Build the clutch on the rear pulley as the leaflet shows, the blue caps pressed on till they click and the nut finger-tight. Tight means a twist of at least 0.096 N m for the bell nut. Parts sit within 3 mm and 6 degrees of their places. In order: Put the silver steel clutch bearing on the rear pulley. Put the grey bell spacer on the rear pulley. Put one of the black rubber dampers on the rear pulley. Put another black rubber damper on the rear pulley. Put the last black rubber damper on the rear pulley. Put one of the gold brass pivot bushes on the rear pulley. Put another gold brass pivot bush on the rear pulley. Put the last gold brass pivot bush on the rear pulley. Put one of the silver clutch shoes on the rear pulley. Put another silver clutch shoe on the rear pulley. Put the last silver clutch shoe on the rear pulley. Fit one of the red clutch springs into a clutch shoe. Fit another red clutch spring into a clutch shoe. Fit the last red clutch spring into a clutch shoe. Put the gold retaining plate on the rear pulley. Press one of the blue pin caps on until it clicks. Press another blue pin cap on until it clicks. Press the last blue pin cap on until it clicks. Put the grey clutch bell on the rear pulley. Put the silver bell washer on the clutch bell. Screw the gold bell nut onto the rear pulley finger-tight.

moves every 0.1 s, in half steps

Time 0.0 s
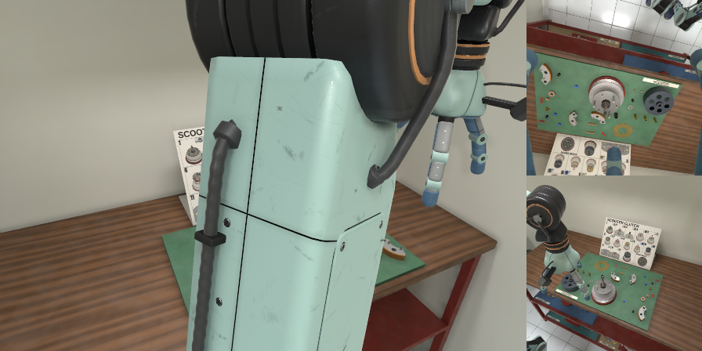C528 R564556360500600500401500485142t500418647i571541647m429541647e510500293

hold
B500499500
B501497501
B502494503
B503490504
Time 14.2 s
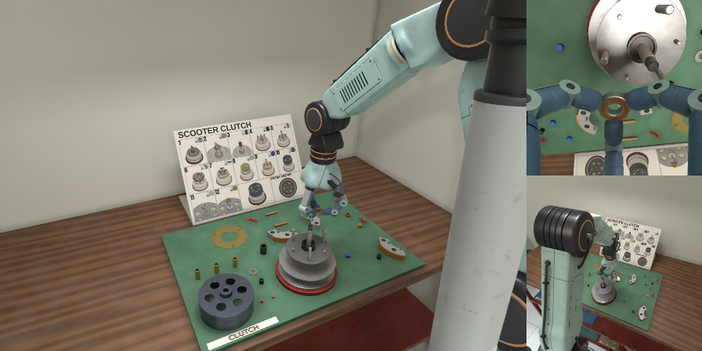C528 R536619422500600501403500523023t500480632i518510632m484509632e574505365

R471468438
R476484453
R486502475
R494514492
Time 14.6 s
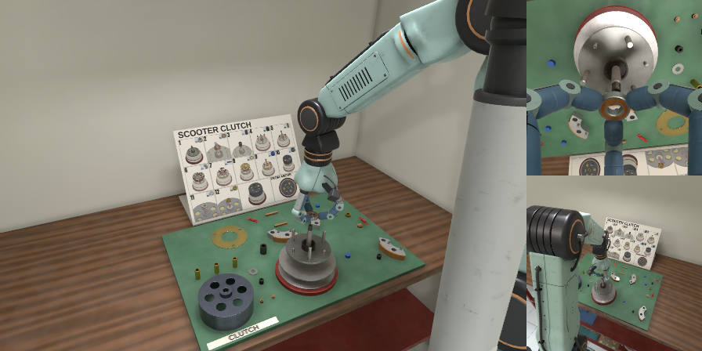C528 R532616413500600500403500524023t500480632i518510632m484509632e576502358

R499514499
R500506500499500501500
R500500500
hold
R500500500
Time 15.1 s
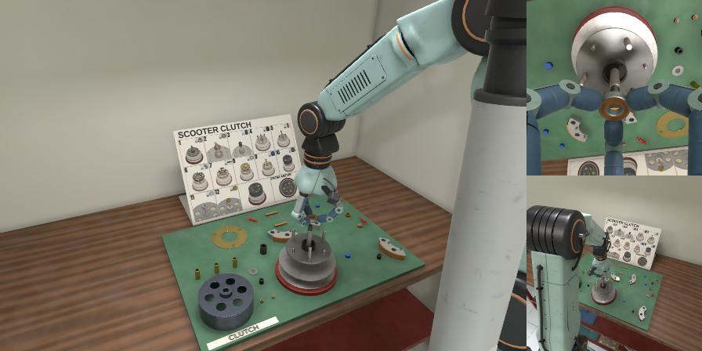C528 R532618413500600500403500524023t500480632i518510632m484509632e575502359

R500506500
R499512501
R499512501
R500512500
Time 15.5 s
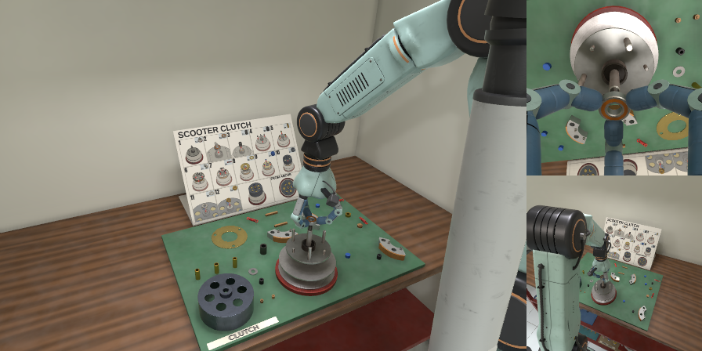C528 R532620413500600500403500524023t500480632i518510632m484509632e575503360

R500512500
R500514500
R500520500
R500526500
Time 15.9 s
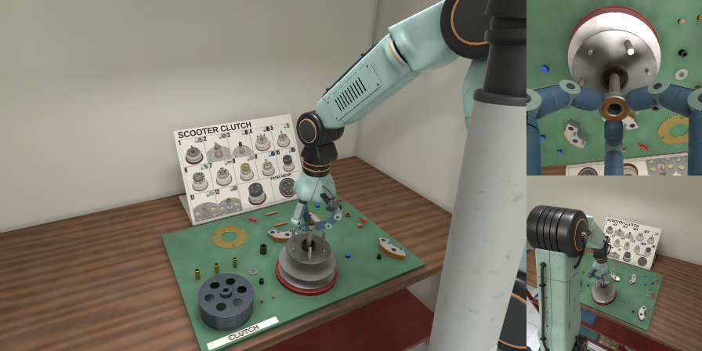C528 R532623413500600500403500524023t500480632i518510632m484509632e573504362

R500532500
R500536500i495497497m504498498
R500536500
R500534500
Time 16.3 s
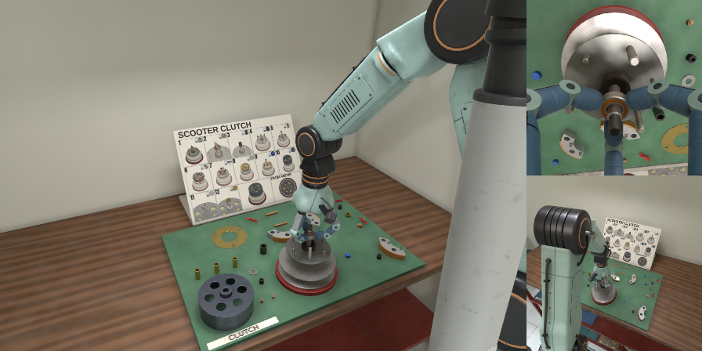C528 R532631413500600499403500524023t500480632i518510632m484509632e570506366

R500524500
R500514500t500502499i496498498m504498498
Rt500501500i499499500m501499500
Rt500499500i501501500m499501500
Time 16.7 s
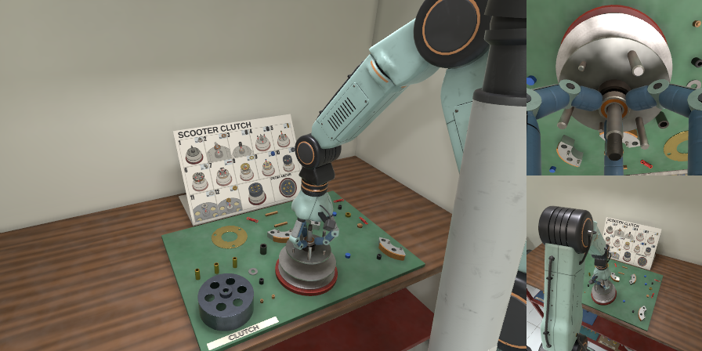C528 R532635413500600500403500524024t500479632i518510632m484509632e569507368

R500500500t500497500i503502500m497502500
Rt500495500i504502500m496502500
Rm497502500
Rt500498500i501501500m496502500
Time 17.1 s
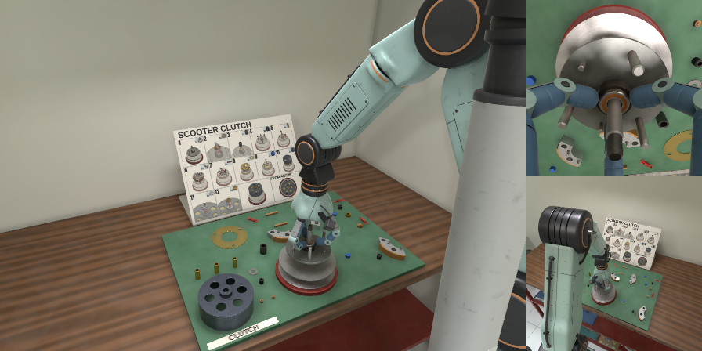C528 R532635413500600500403500524031t500476632i521512632m480510633e569507368

Ri500501500m498502500
Ri500501500m498502500
hold
hold
hold
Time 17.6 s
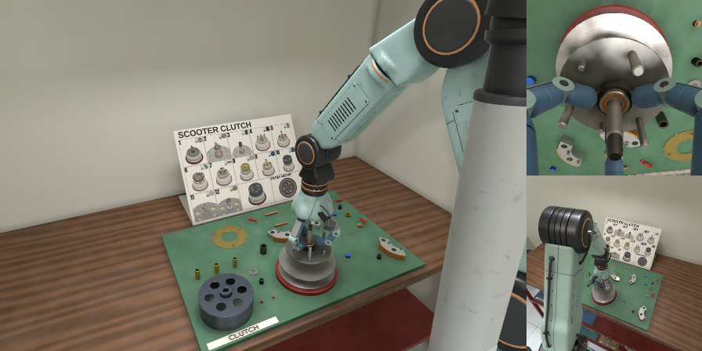C528 R532635413500600500403500524035t500474632i522513632m477513633e569507368

R503478500
R504452499
R501428499
R493416501
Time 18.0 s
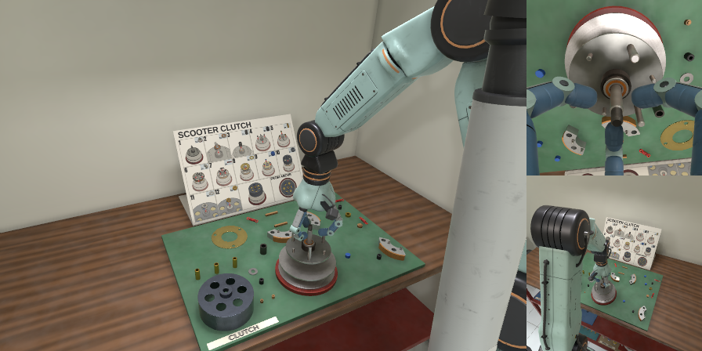C528 R532625413499600500403499524035t500474632i522513632m477513633e573504363

R469434517
R445460536
R427496548499502499500
R418520554500504500500
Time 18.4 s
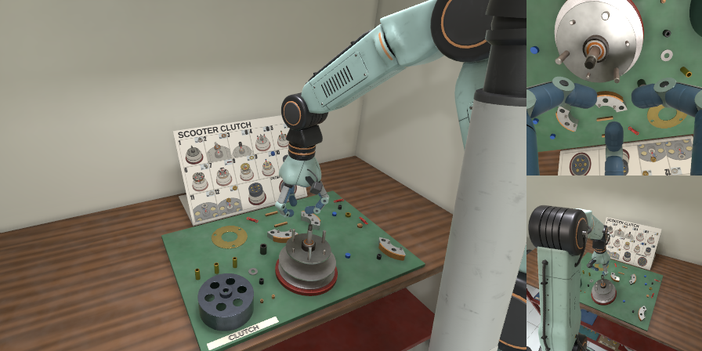C528 R522615420500600499403500525035t500474632i522513632m477513633e569506365

R421538551
R431548547501502501500
R448554536
R466556523
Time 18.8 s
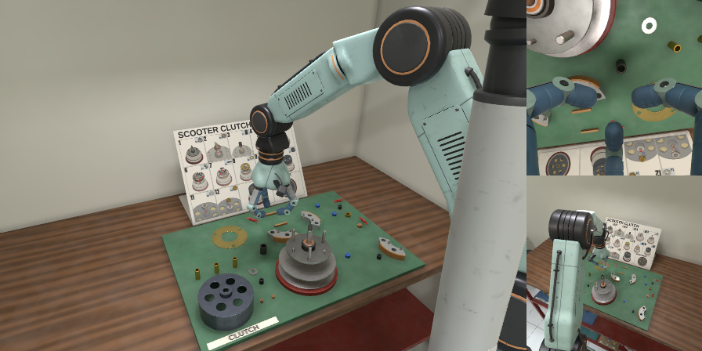C528 R507625430500600499404501526035t500474632i522513632m477513633e557516377

R483544511
R493530504
R497514500
hold
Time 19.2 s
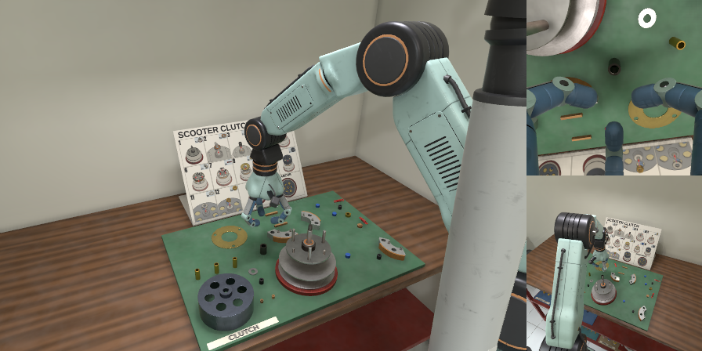C528 R504632431500600500404500526035t500474632i522513632m477513633e554520380

hold
hold
Rt500497502i502501502m498501502
Rt500486510i512507510m488507510
Rt500466516i530517516m470517516
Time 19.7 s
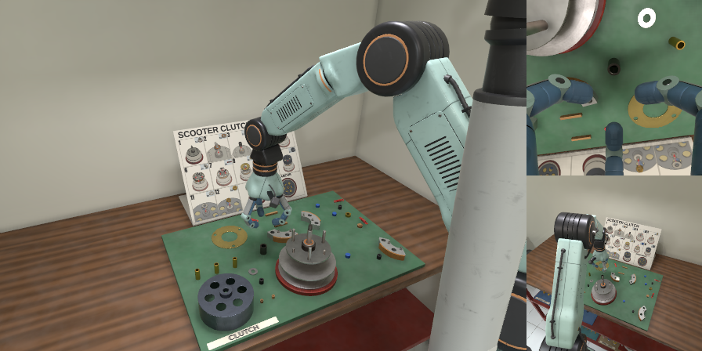C528 R504632431500600500404500526051t500466639i528517639m471517639e554520380

Rt500455512i540523512m461523512
Rt500459504i536521504m465521504
Ri523513498m478513498
Rt500489498
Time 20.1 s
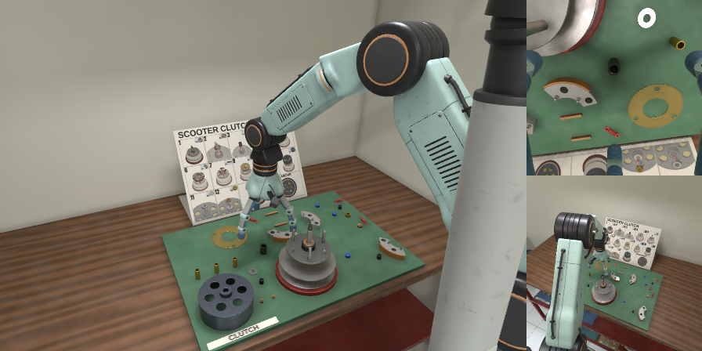C528 R504632431500600500404500526139t500422647i567539647m433539648e554520380

Ri504502499
R500502500
R500504500t500512500i489494500m510494500
R500508500t500514500i489494500
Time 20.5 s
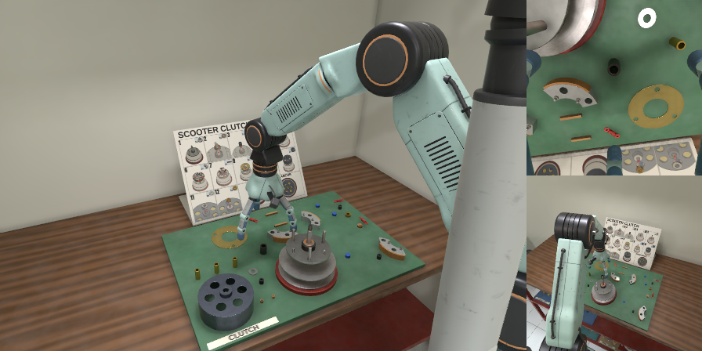C528 R504633431500600500404500526134t500425647i565537647m435538647e554520380

R500510500t500512500i490494500m509494500
R501510501t500507500i491495500m509495500
R501508501t500505500i490494500m509495500
R501508501t500505500i490494500m509495500
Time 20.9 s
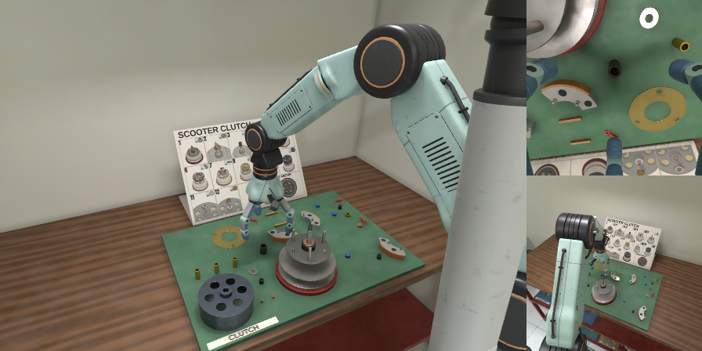C528 R504635431500600500404500526109t500436647i553531647m446531647e553521380

R501510501t500505500i490494500m509495500
R500512500t500507500i490494500m509495500
R500512500t500508500i490494500m509494500
R500510500t500508500i490494500m510494500
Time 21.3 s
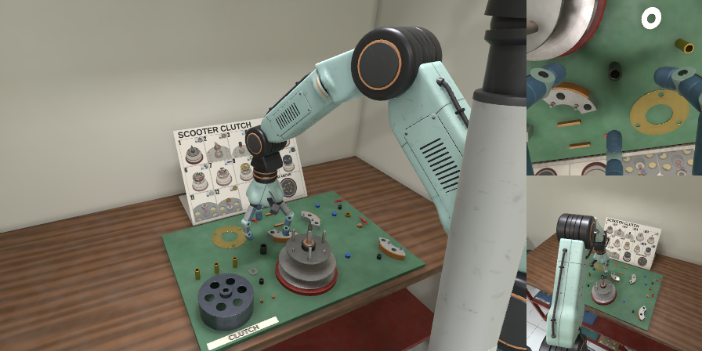C528 R505637432500600500404500526086t500444647i541524647m457525647e552522381

R500510500t500508500i490494500m510494500
R500512500t500508500i489494500m510494500
R500514500t500508500i489494500m511494500
R500520500t500511500i489494500m511494500
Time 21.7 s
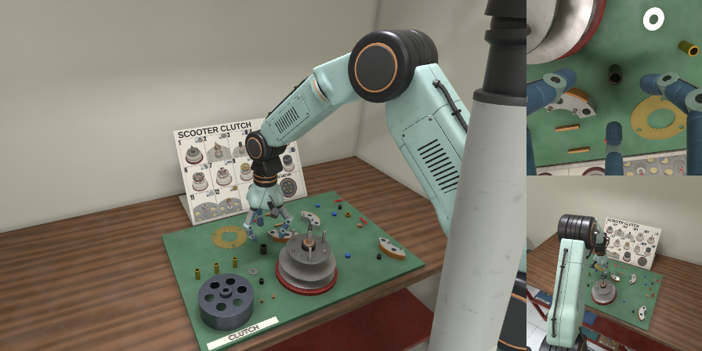C528 R505640432500600500404500526065t500453647i531518647m467519647e552523382

R500530500t500512500i489494500m511494500
R501540499t500512500i495497500m505497500
R503542500t500513500i496497500m506497500
R503542500t500513500
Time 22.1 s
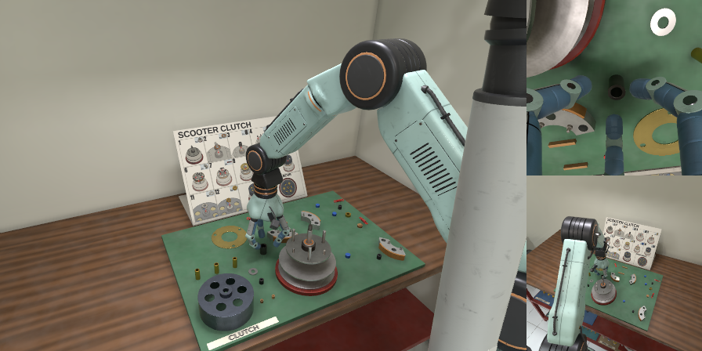C528 R505649431500600500404500526039t500470647i522512647m477513647e549527385

R501532501t500503499i494497498m506496498
R501518501t500504500i499500500m502499500
Rt500503500
R500502500m499500500
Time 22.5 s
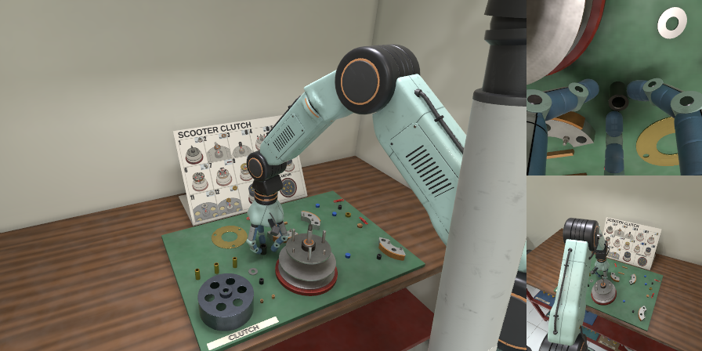C528 R505652432500600500404500526031t500476647i520511647m480512647e548529387

Rt500505500i496497500m505497500
Rt500505500i495497500
Rt500505500
Rt500505500i495497500m505497500
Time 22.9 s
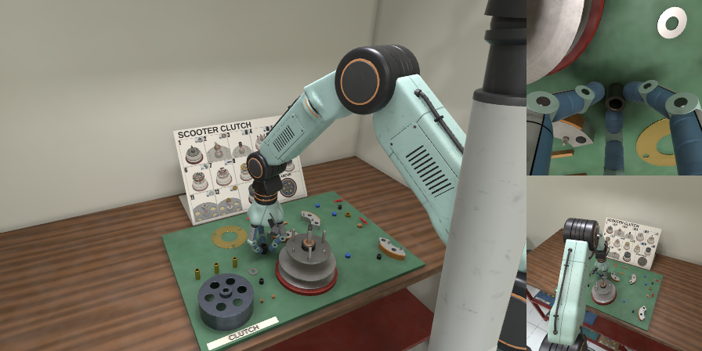C528 R505653432500600500404500526020t500481647i516509647m484509647e548529387

Rt500505500i495497500m505497500
Rt500505500i495497500m505497500
Rt500501500i498499499m502499499
Rt500504498i493496496m506497496
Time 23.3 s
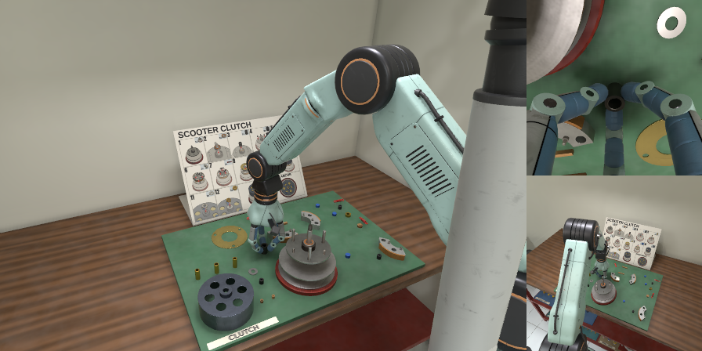C528 R505652432500600500404500526016t500484647i514508648m486508648e548529387

Rt500507496i489494494m510494494
Rt500509495i487493493m513493493
Rm512493494
hold
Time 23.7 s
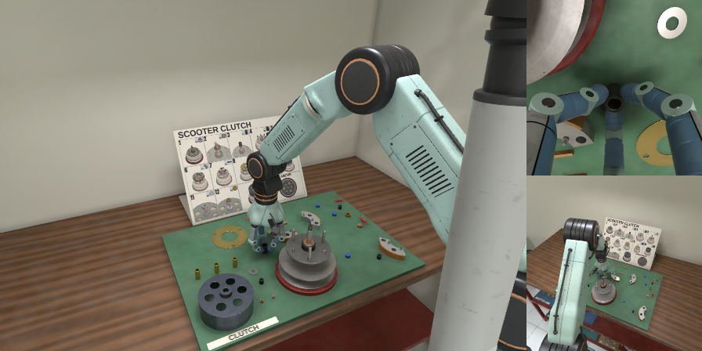C528 R505653432500600500404500526014t500485646i513508647m487507647e548529387

Rm511494494
hold
hold
R500478497
R500452494
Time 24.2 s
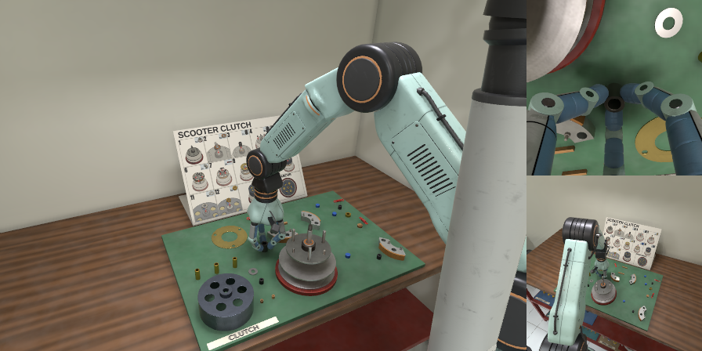C528 R505651432500600500404500526014t500485646i513508647m487507647e549528386

R508426489
R518410484
R531406477
R544410467
